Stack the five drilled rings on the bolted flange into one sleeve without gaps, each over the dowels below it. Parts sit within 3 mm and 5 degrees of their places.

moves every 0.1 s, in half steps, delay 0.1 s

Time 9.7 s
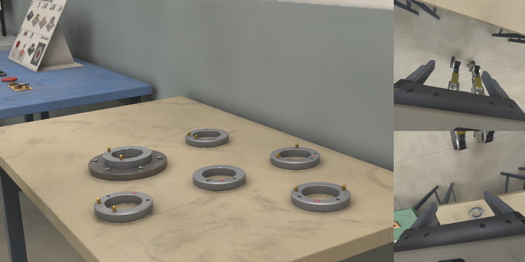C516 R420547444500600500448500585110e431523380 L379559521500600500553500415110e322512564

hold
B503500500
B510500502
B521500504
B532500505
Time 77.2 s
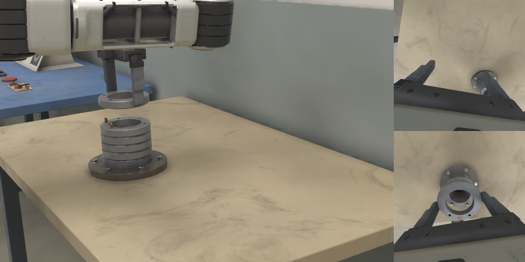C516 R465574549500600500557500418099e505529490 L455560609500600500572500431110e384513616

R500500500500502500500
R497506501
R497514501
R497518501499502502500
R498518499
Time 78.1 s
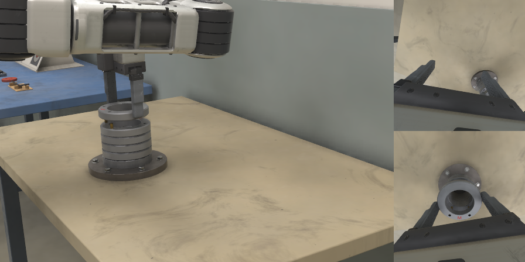C516 R464580549499600500556500417099e504533490 L455560609500600500572500431110e384513616

hold
hold
R501498498
hold
R501498498
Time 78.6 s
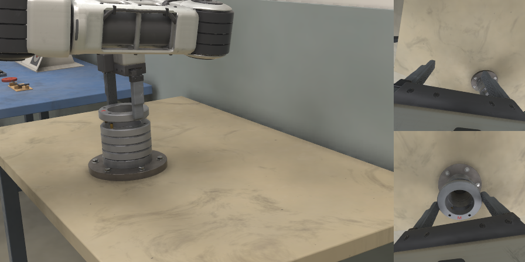C516 R464580549499600500556500417099e505533490 L455560609500600500572500431110e384513616

R501498498
hold
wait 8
R498498499
hold
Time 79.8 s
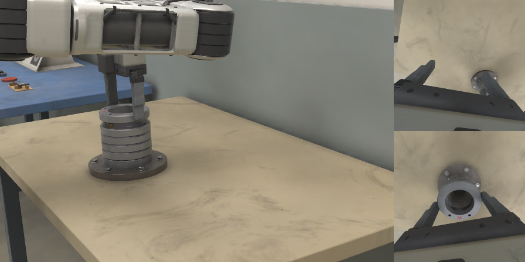C516 R464581549499600500556500417099e505533489 L455560609500600500572500431110e384513616

R501500498
hold
R501500498
R500502500
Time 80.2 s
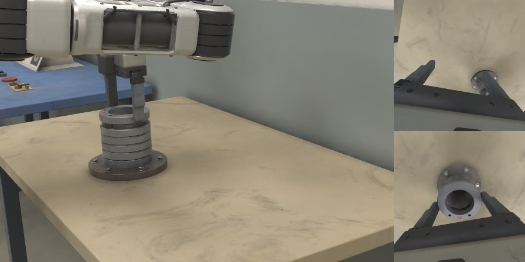C516 R464581548499600500556500417099e505534489 L455560609500600500572500431110e384513616

R500502500
R498504499
R498502499
R498502499
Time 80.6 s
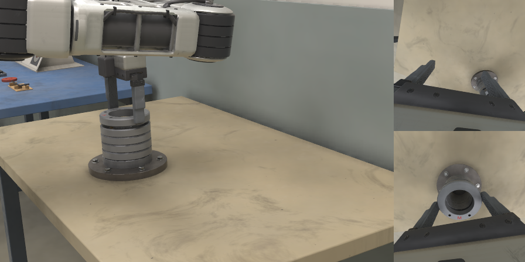C516 R464583549500600500556500417099e505534489 L455560609500600500572500431110e384513616

R498502499
R500502500
R500502500
R500502500
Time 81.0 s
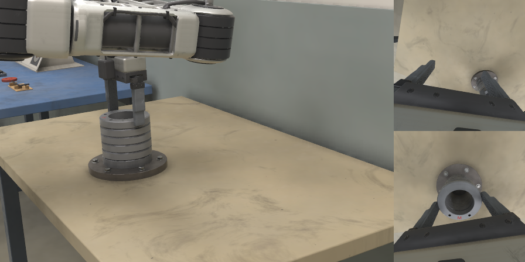C516 R464584549500600500556500417099e505535489 L455560609500600500572500431110e384513616

hold
hold
R500496500500500500500
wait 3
R500500500500500500514
hold
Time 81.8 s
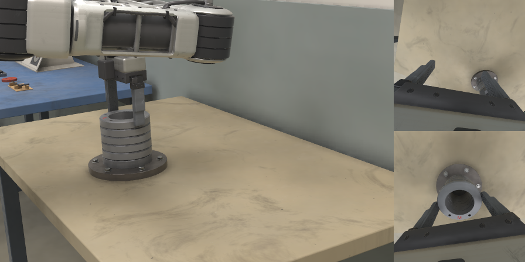C516 R464584549500600500556500417099e505535489 L455560609500600500572500431110e384513616

hold
hold
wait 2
R500492500
R500482500
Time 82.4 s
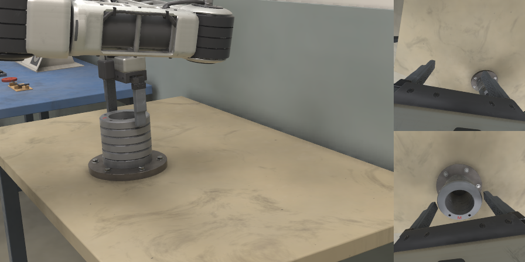C516 R464583549500600500556500417110e505534489 L455560609500600500572500431110e384513616

R500462500
R501446498
R510434487500498500500
R524432473e519444471
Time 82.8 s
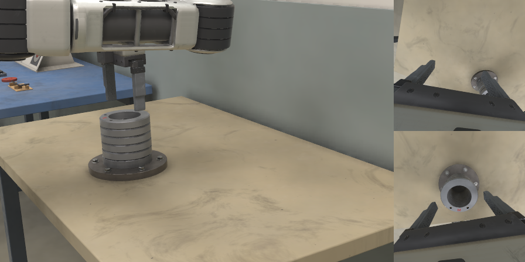C516 R465572547500600500556500417110e505529489 L455560609500600500572500431110e384513616

R546448459e526450444
R561466450e528476429
R567478446500500500500e524492423
R567482444e520496424
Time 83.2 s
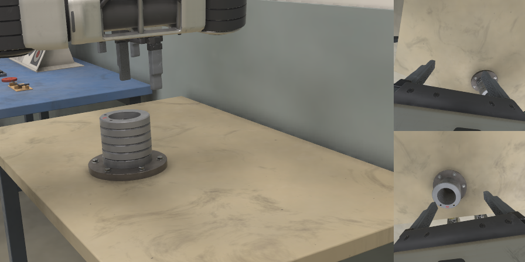C516 R477563537500600500557500418110e511522475 L455560609500600500572500431110e384513617

R566480443e515488419
R565480441e509474417
R563482440e504478419
R562482442
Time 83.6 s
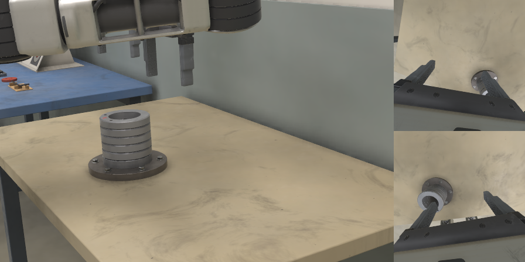C516 R491559524500600501557500417110e513518456 L455560609500600500572500431110e384513616

R559484445
R554482449
R546484459
R536488467
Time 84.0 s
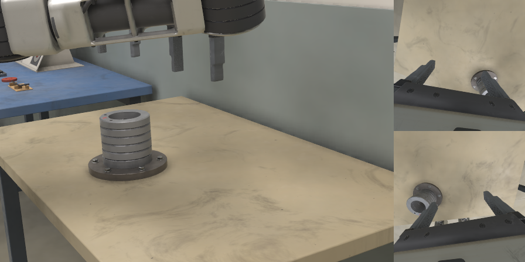C516 R503555513500600500557500418110e512518443 L455560609500600500572500431110e384513616

R524494480
R514496488
R507498494
hold
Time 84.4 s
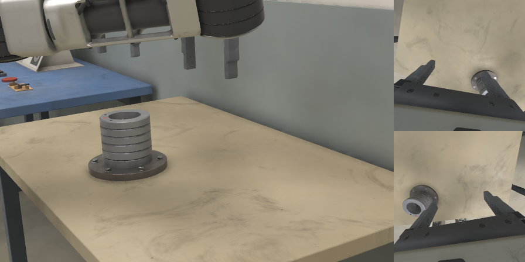C516 R507554510500600500557500418110e511518440 L455560609500600500572500431110e384513616

hold
hold
hold
hold
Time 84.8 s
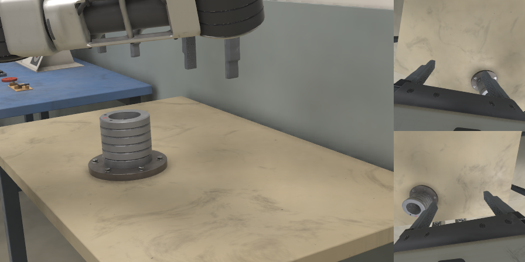C516 R507554510500600500556500417110e511518440 L455560609500600500572500431110e384513616

hold
hold
hold
hold
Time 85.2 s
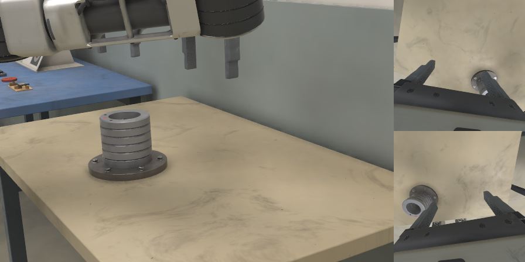C516 R507554510500600500557500417110e511518440 L455560609500600500572500431110e384513616

done
